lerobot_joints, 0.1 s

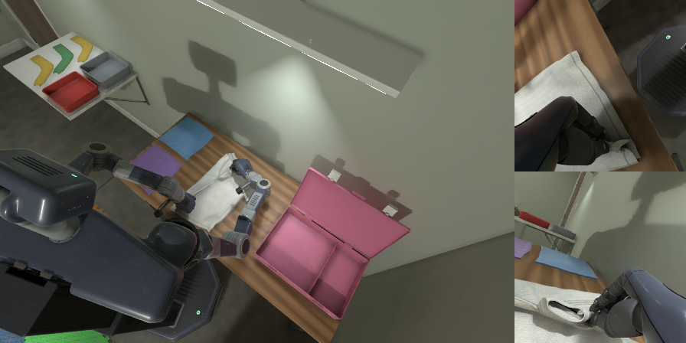R joints 40 35 -47 45 106 -59 -86, 590 -168 39, 22 57 -79, 63 54 56, 0, tips 14 42 125, 22 52 126, 4 51 126, -13 47 121, -27 49 109. L joints 13 57 -105 96 -130 73 172, 322 -11 34, 17 48 -86, 8 87 49, 0, tips 13 -42 125, 21 -51 126, 3 -51 126, -12 -47 122, -27 -49 109. Torso joints 604. Base. Camera -10 -418 1161, 48 10 -87, 29 -95 6
{"right_j1.pos": 40.4, "right_j2.pos": 34.9, "right_j3.pos": -46.7, "right_j4.pos": 45.0, "right_j5.pos": 106.1, "right_j6.pos": -59.2, "right_j7.pos": -86.1, "right_grip.pos": 0, "right_thumb_x.pos": 14.3, "right_thumb_y.pos": 41.5, "right_thumb_z.pos": 124.8, "right_index_x.pos": 21.7, "right_index_y.pos": 51.6, "right_index_z.pos": 126.1, "right_middle_x.pos": 4.5, "right_middle_y.pos": 50.7, "right_middle_z.pos": 125.5, "right_ring_x.pos": -12.6, "right_ring_y.pos": 47.3, "right_ring_z.pos": 121.5, "right_little_x.pos": -27.2, "right_little_y.pos": 48.5, "right_little_z.pos": 109.4, "left_j1.pos": 12.7, "left_j2.pos": 57.4, "left_j3.pos": -104.7, "left_j4.pos": 95.9, "left_j5.pos": -130.1, "left_j6.pos": 72.9, "left_j7.pos": 172.4, "left_grip.pos": 0, "left_thumb_x.pos": 13.0, "left_thumb_y.pos": -41.6, "left_thumb_z.pos": 124.9, "left_index_x.pos": 21.2, "left_index_y.pos": -50.9, "left_index_z.pos": 125.8, "left_middle_x.pos": 2.9, "left_middle_y.pos": -50.8, "left_middle_z.pos": 126.4, "left_ring_x.pos": -12.3, "left_ring_y.pos": -46.8, "left_ring_z.pos": 121.6, "left_little_x.pos": -27.2, "left_little_y.pos": -49.1, "left_little_z.pos": 109.2, "t1.pos": 604.1, "forward.pos": 0.0, "left.pos": 0.0, "turn_left.pos": 0.0}

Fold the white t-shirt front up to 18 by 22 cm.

{"right_j1.pos": 40.4, "right_j2.pos": 34.9, "right_j3.pos": -46.7, "right_j4.pos": 45.3, "right_j5.pos": 106.0, "right_j6.pos": -59.1, "right_j7.pos": -85.8, "right_grip.pos": 0, "right_thumb_x.pos": 19.3, "right_thumb_y.pos": 78.2, "right_thumb_z.pos": 104.8, "right_index_x.pos": 18.8, "right_index_y.pos": 29.6, "right_index_z.pos": 115.8, "right_middle_x.pos": 4.5, "right_middle_y.pos": 40.7, "right_middle_z.pos": 120.3, "right_ring_x.pos": -12.6, "right_ring_y.pos": 48.2, "right_ring_z.pos": 121.5, "right_little_x.pos": -27.1, "right_little_y.pos": 49.3, "right_little_z.pos": 109.2, "left_j1.pos": 12.9, "left_j2.pos": 57.3, "left_j3.pos": -104.8, "left_j4.pos": 95.9, "left_j5.pos": -130.1, "left_j6.pos": 72.9, "left_j7.pos": 172.4, "left_grip.pos": 0, "left_thumb_x.pos": 19.2, "left_thumb_y.pos": -78.8, "left_thumb_z.pos": 105.1, "left_index_x.pos": 18.8, "left_index_y.pos": -29.8, "left_index_z.pos": 115.6, "left_middle_x.pos": 4.6, "left_middle_y.pos": -38.6, "left_middle_z.pos": 119.8, "left_ring_x.pos": -12.3, "left_ring_y.pos": -46.5, "left_ring_z.pos": 121.5, "left_little_x.pos": -27.5, "left_little_y.pos": -49.3, "left_little_z.pos": 109.2, "t1.pos": 604.1, "forward.pos": 0.0, "left.pos": 0.0, "turn_left.pos": 0.0}
